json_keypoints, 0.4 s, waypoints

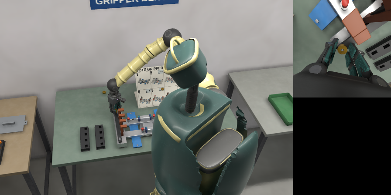R 730 -104 91, 0 -1 -100, -4 100 -1, 33. Base. Camera -454 759 1568, 52 -51 -68, -69 -72 2
{"arm": {"points": [729.1, -103.5, 211.2, 730.6, -130.8, 91.4, 728.6, -77.5, 91.1]}, "base": [0.0, 0.0, 0.000]}

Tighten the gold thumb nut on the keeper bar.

{"arm": {"points": [728.5, -103.3, 211.0, 745.6, -125.5, 91.3, 714.0, -82.5, 90.7]}}
